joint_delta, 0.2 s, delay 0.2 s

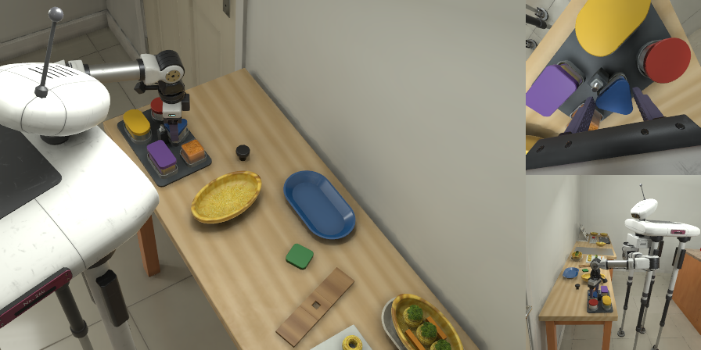R joints -95 102 92 119 80 82 16, 588 244 56, 1 0 -100, 64 77 0, 67. Torso joints 606. Base. Camera -114 -763 1418, 45 42 -79, 73 -69 5

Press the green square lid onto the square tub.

R500506491499490505500500 B500500500
